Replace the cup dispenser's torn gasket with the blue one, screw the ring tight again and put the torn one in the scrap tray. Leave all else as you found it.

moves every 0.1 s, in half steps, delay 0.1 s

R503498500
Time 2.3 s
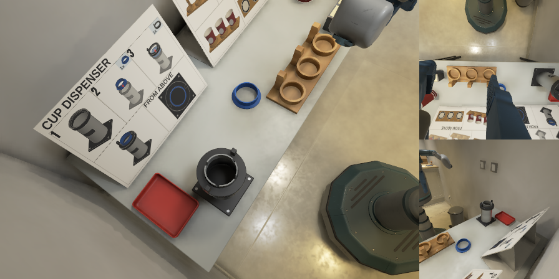C570 R574611343501600500423500436090e636483309

B503503500
B511511500
B522523500
B532533500
R495500497 B539540500
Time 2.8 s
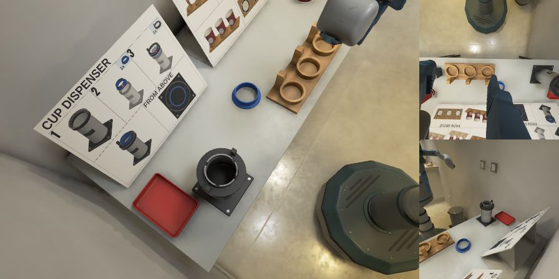C570 R566611344500600500423500436090e630483310

B543543500
B542543500
B538538500
B530531500
B520520500
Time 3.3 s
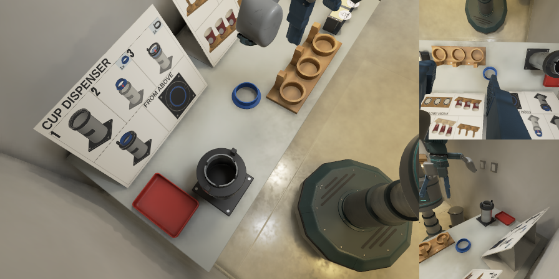C570 R536612346501600500423501436090e602483312

B509509500
hold
hold
hold
hold
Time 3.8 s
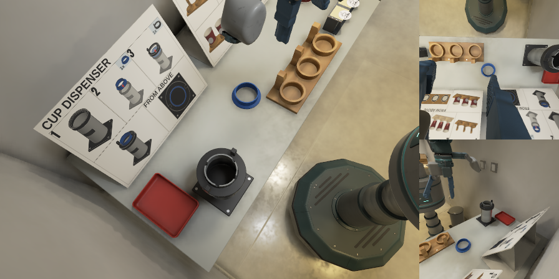C570 R533611347500600500423500436090e595482313

hold
hold
R502496496500502500464
R493490480498510501500
R481484459494520502500
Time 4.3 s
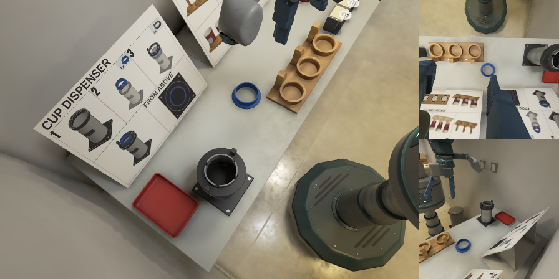C570 R532611346501600500422500437086e594483313

R468478431490532503500
R455478410488544505500
R448480395488550507500
R446482389488552507500
R446482389488552510500
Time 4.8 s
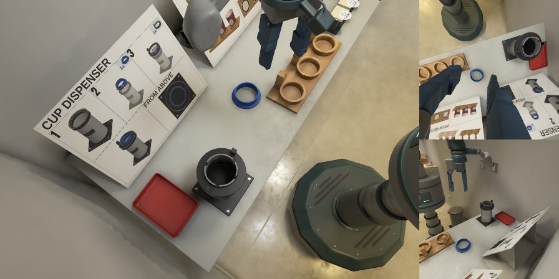C570 R521607326496600492406493467054e593481306

R444482390486554512500
R444482390488554513500
R443484392490552513500
R441484390492552515500
R443484392492552515500
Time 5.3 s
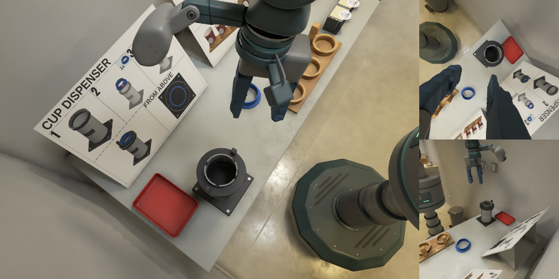C570 R506603298482598489402483514054e592480295

R445484395494550515500
R450486403496546514500
R458488423498538513500
R470490446498528510500
R487494472
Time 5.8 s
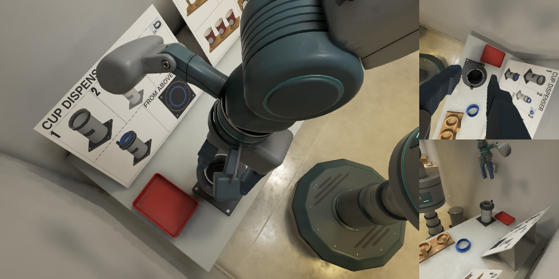C570 R493601275468595496418475551054e590481283

hold
hold
hold
hold
R504496499
R507494499
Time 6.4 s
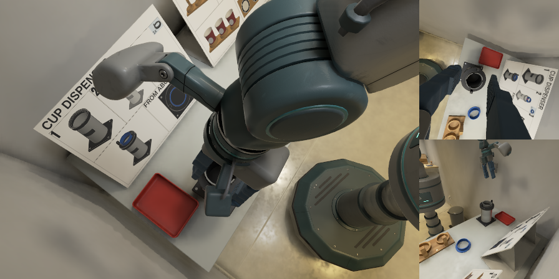C570 R492600273467594497420474554054e590481281

hold
R504496499500502500500
hold
hold
R503496500
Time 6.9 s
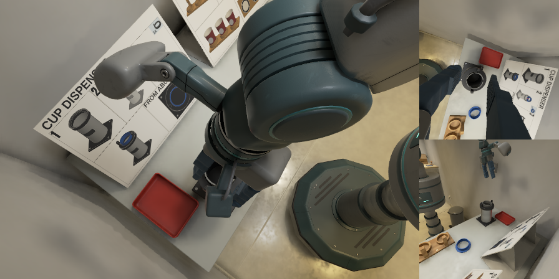C570 R492600272467594497421474555054e590481281

R503500500
R503510500e497516500
R504526499e497532500
R504540499e497544500
R503550500e492548499
R503548500e493548501
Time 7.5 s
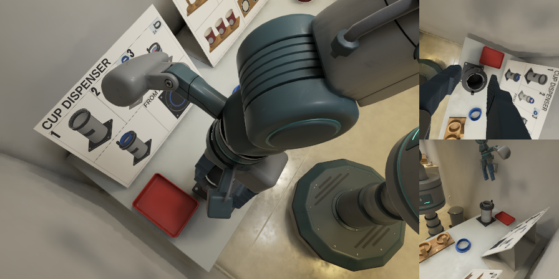C570 R492605272467594497421474555054e590486281

R503546500e494548500
R504540499e497546500
R504540499e497546500
R503540500e497546500
R503540500e497546500
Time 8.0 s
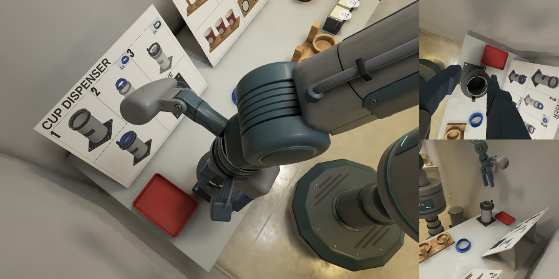C570 R492618272467594497421474555054e589498281

R503540500e497546500
R504540499e497546500
R504536499e500544500
R503522500e503538500
hold
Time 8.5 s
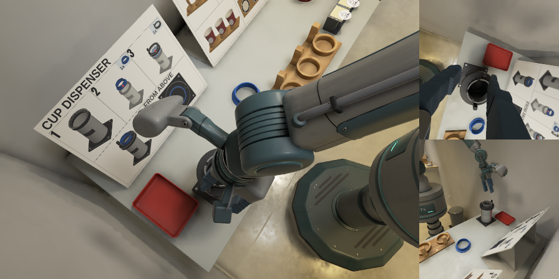C570 R492629272467594497421474555054e589509281

R503498500
hold
hold
hold
R497510503501500489484
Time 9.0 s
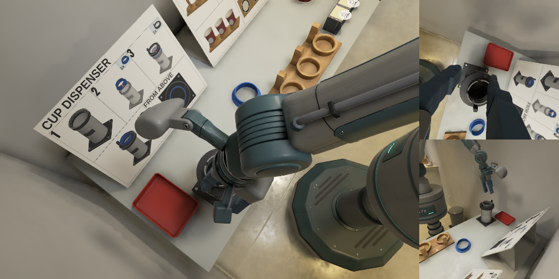C570 R492630273467594497421474555054e590511281

R488524505502502477500
R476540509503504463500
R473550512504506455500
R482562510503504463500
R494566505502502477500
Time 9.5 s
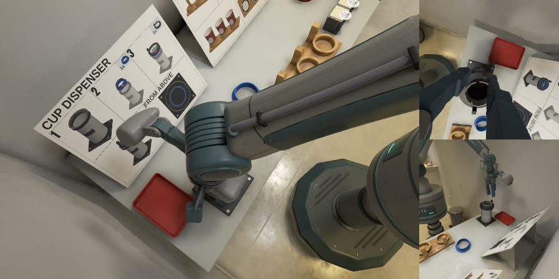C570 R488637274489599499418492556038e576522281

R509552498501500492500
R512534493
R512516493
hold
hold
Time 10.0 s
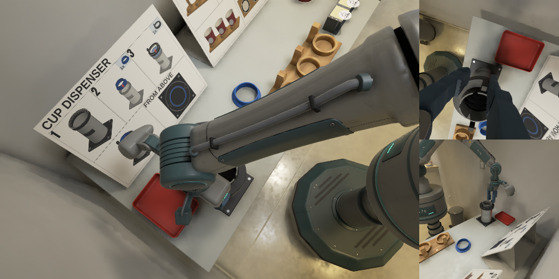C570 R488650274500600500418500557038e567531280

R503498500500500500462
hold
hold
hold
hold
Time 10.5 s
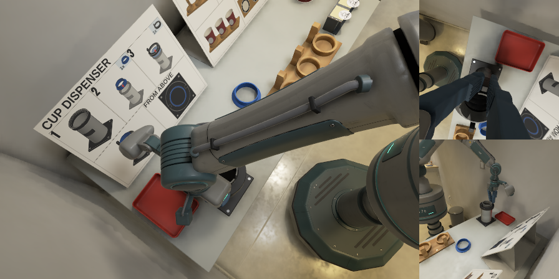C570 R488650274500600500418500557011e567531280

hold
R504496499500498500500
R509496495500484500500
R517496489500468500500
R530496483500444500500
R541496481500424500500
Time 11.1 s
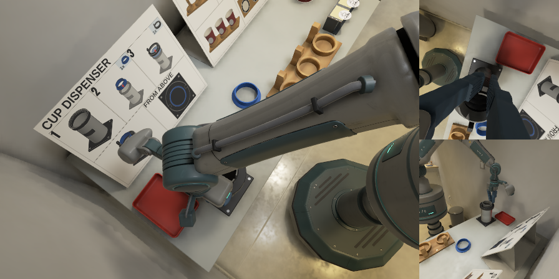C570 R489650273499600500413499549011e568530280

R552496485502408499500
R558496491502398499500
R559496502502394499500
R556496510502396499500
R551498520502398499500
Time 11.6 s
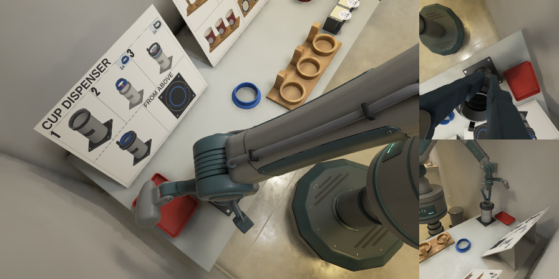C570 R501650270499600500404499472011e575523279

R547498528502398499500
R541498536503396497500
R535498544503396497500
R526498549502396499500
R515498552502396499500
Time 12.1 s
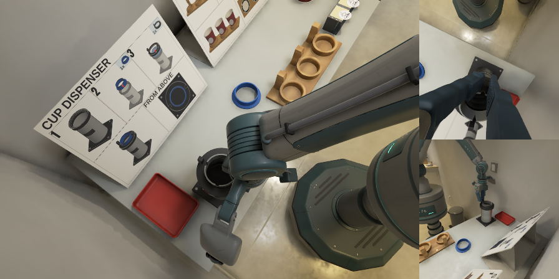C570 R511649278499600499464499407011e580518283

R505498553504396499500
R495498554504398499500
R487498550503400500500
R481498545503406500500
R480498532503424500500
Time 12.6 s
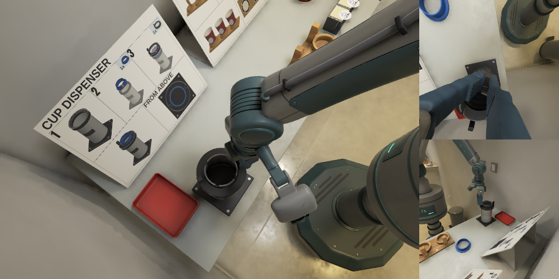C570 R512649291500600499552499414011e580518289

R484498521504446502500
R492498512504470502500
hold
hold
hold
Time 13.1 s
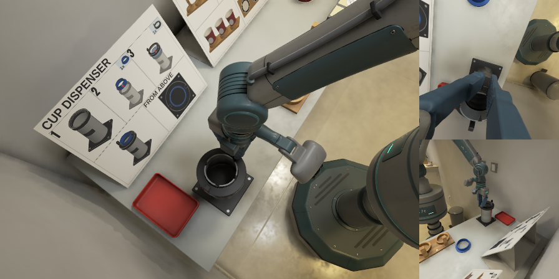C570 R508649296500600499582500443011e578520291

R504498499501500502527
R506498498
R507496496
R506490498
R504472499
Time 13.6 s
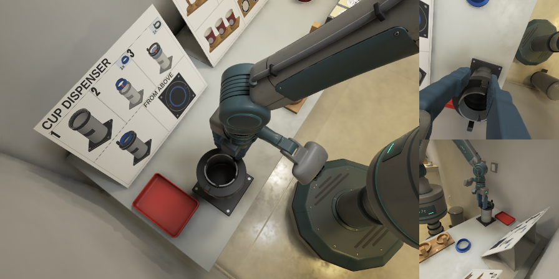C570 R509649296500600500582500443038e579519291

R502456499500506500500
R492450491500540500500
R482458481500578500500
R474470475500604500500
R472482474498614501500
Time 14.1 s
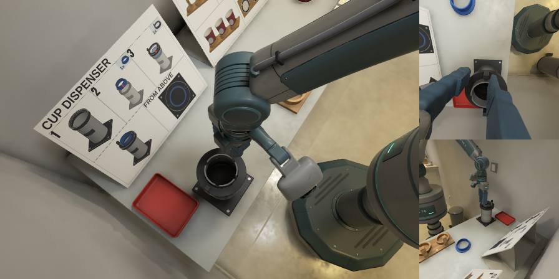C570 R506640294500600500557501418038e582517290

R474490472498618501500
R474492472498620501500
R473494471498620501500
R472496474498620501500
R474498472498618501500
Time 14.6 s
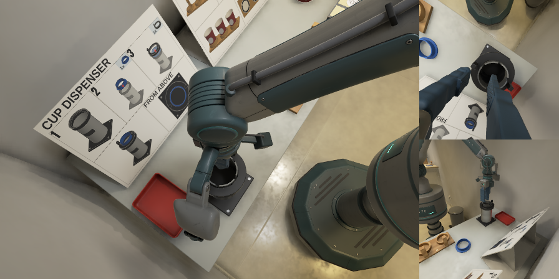C570 R498638287500600500457501410038e578520287

R474500472498618501500
R473500471500620503500
R473500471500620503500
R473502471500618503500
R475510474498616501500
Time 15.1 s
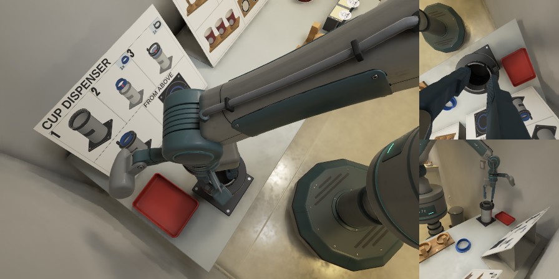C570 R491639279500600500400500493038e573524283

R479526478498600501500
R486540480501576502500
R500544482501542502500
R513536484501516502500
R515518493
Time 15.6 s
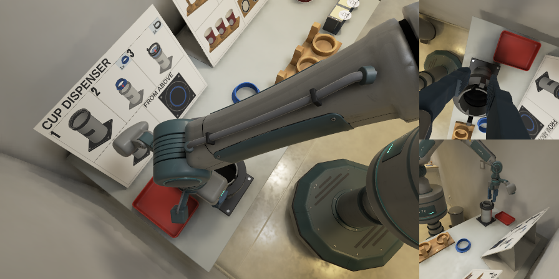C570 R487647274500600500418500557038e568530280

hold
R503498500
hold
hold
R509496495500484500462
R517496489500466500500
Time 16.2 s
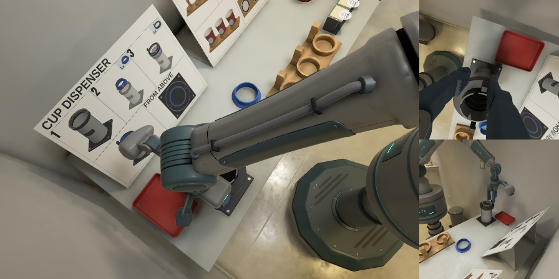C570 R488649274500600501417500556038e567530280

R528496484500444500500
R538496483500428500500
R548496486500412500500
R555496493500402500500
R557496502502396499500
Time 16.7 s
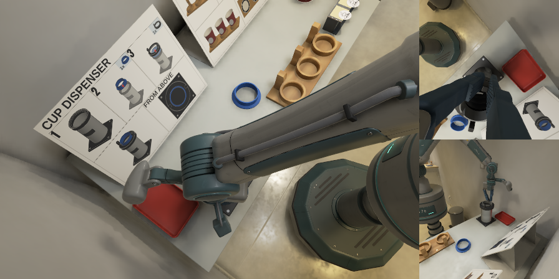C570 R497649270499600500400499500011e572526278

R554496512502396499500
R551498520502398499500
R547498528502398499500
R539498537502396499500
R535498544503396497500
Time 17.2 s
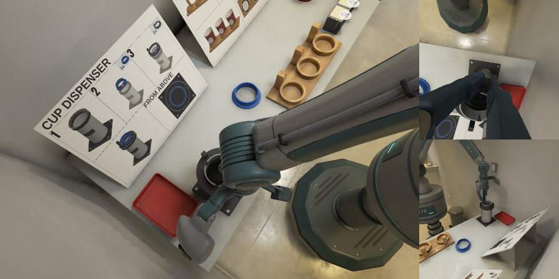C570 R509649275499600499440499420011e579519280

R524498550503396497500
R515498552503396500500
R505498553503396500500
R495498554504398499500
R487498550504400499500
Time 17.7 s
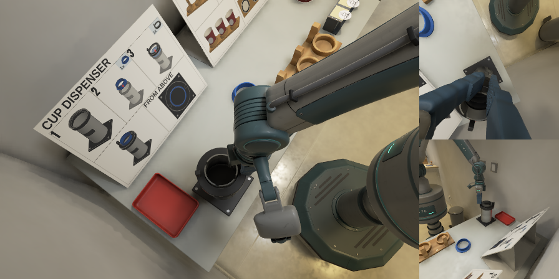C570 R513649287499600499527499404011e582517286

R481498545503404500500
R479498534503422500500
R482498523504446502500
R491498511504472502500
R498498504
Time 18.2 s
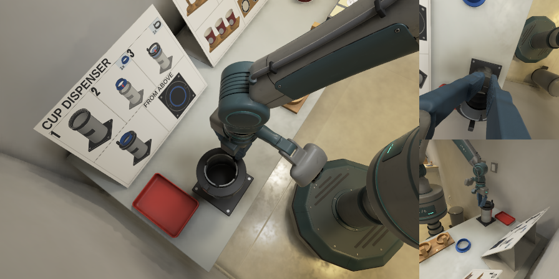C570 R508649296500600499581499441011e579519291

hold
hold
R504498499501500502527
R506498498
R507496496
R506490498
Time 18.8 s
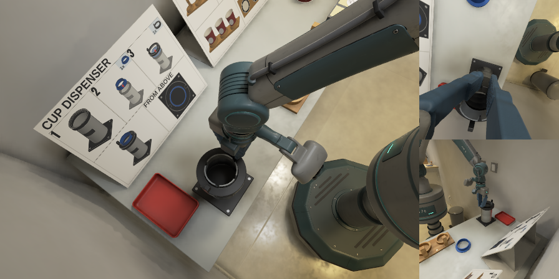C570 R508649296500600500582500443023e579519291

R504472499
R500456497500506500500
R492450491500538500500
R482458481500576500500
R477472475500604500500
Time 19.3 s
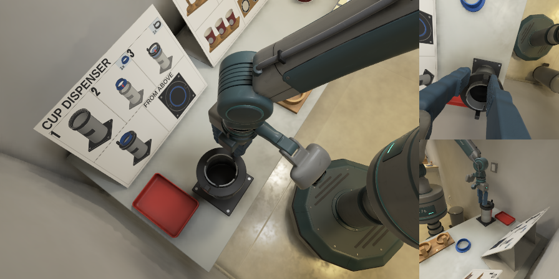C570 R508641295500600500571500430038e582517290

R472482474498616501500
R472490474498620501500
R474492472498620501500
R474496472498618501500
R474496472498618501500
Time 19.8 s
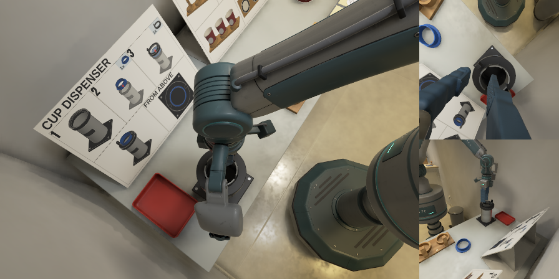C570 R500638288500600501477501403038e579519287

R473496471498620501500
R473498471498620501500
R472500474500620503500
R472502474500618503500
R473504471500618503500
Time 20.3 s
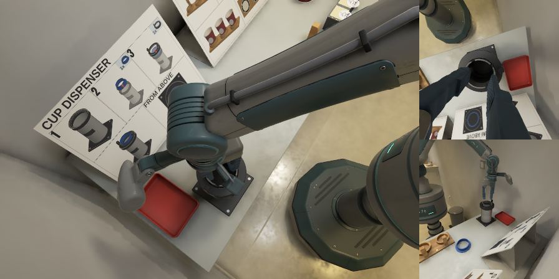C570 R492638281500600500404501473038e574523284

R474508472498616501500
R479526476498600501500
R486540480501576502500
R501544483501544502500
R514534486
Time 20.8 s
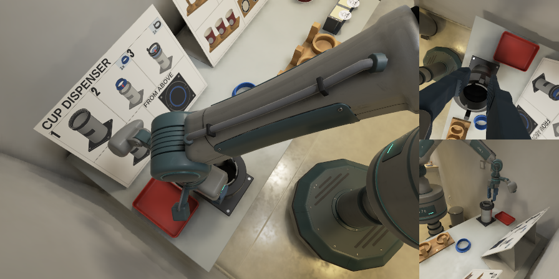C570 R487645275500600500416500555038e569529281

R515518493
hold
hold
hold
R510498494500484500462
R518498487500464500500
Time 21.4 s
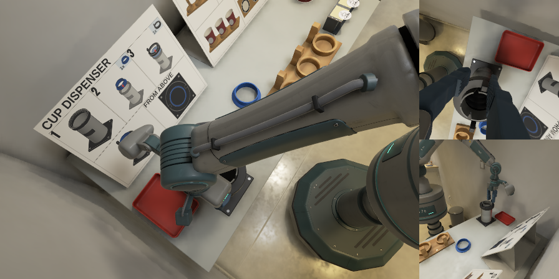C570 R488649274500600500418500557038e568530280

R530496483500440500500
R540496482500422500500
R551496486500408500500
R557496494500398500500
R558498504502394499500
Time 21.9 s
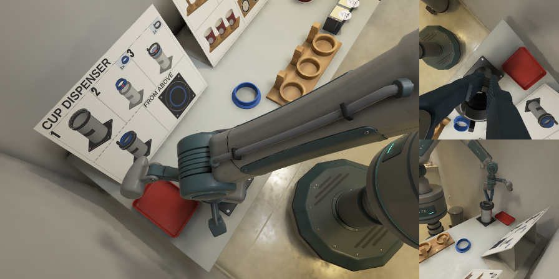C570 R496649270499600500400499505011e572526278

R556498513502392499500
R552498524502392499500
R547498534502392499500
R539498540502394499500
R532498547503394497500
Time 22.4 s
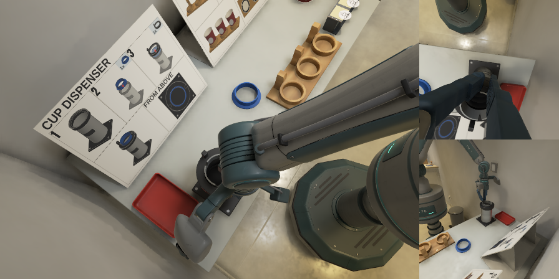C570 R509648275499600499438499422011e579519281

R521498553504392499500
R512498555503392500500
R500498555503392500500
R491498555504392499500
R480496551504394499500
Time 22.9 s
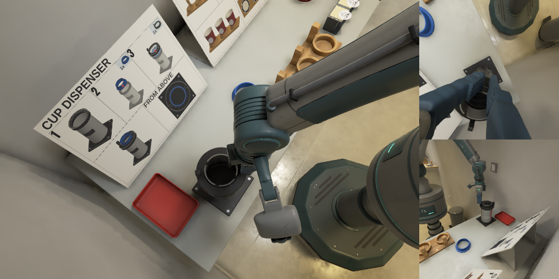C570 R513648288499600499528499404011e582517287

R474494543503400500500
R475494532503420500500
R480492520504442502500
R489492509504470502500
R497494503501488502500
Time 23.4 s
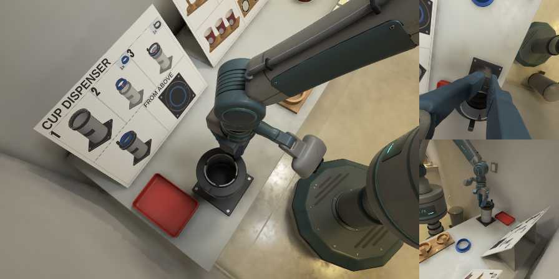C570 R507648297500600499587499451011e578520292

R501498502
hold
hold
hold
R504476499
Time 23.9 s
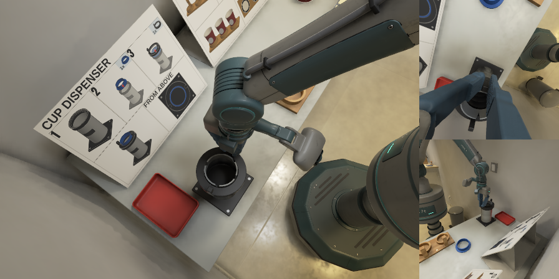C570 R506648298500600500589500455011e578520292

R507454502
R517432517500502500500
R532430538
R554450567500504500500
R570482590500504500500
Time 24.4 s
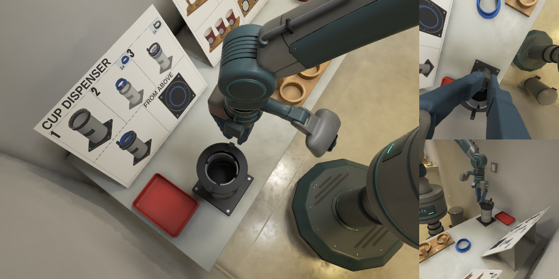C570 R510635303500600500589500454010e585514293

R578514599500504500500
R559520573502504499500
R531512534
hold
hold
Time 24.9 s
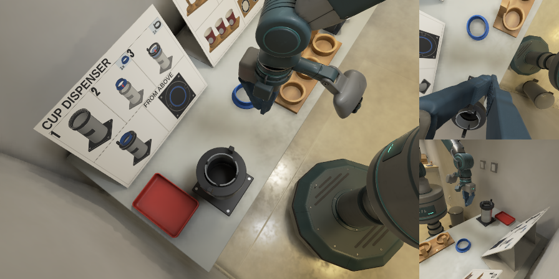C570 R523637320500600500588500452000e593510300

R493496485500500500538
R481496469
R466496445
R458496431500498500500
R454496424
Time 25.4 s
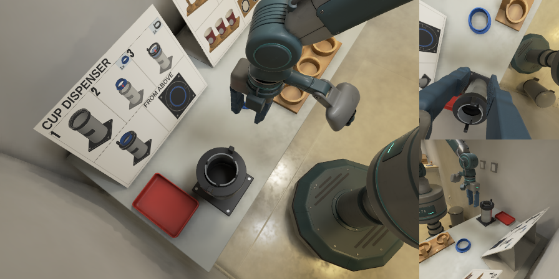C570 R518637312500600500588500452038e591511298

R455496428500498500500
R465496443
R479496463498498501500
R492496481
R495496491
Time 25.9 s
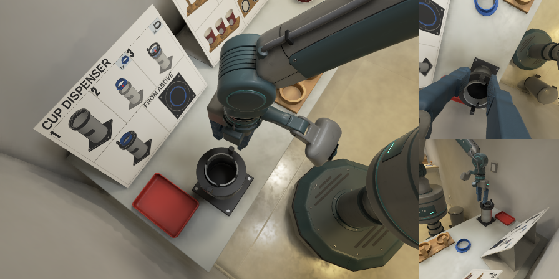C570 R509637298501600500588500453038e585514291

hold
hold
hold
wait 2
R506512498
R506528498
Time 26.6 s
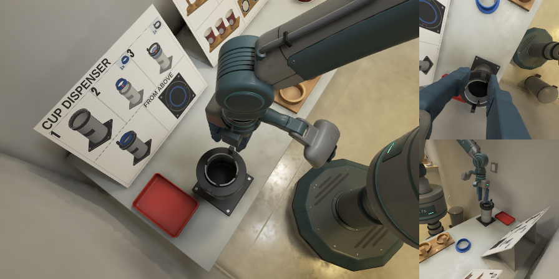C570 R508637297500600500588500453038e585515291

R503542497
R497544503
R494538505
R492524506
R497510503
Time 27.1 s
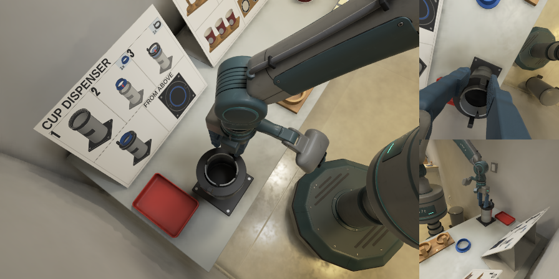C570 R507647297500600500588500453038e579519291

hold
hold
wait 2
R503498500501500502462
hold
R502496499500500500500
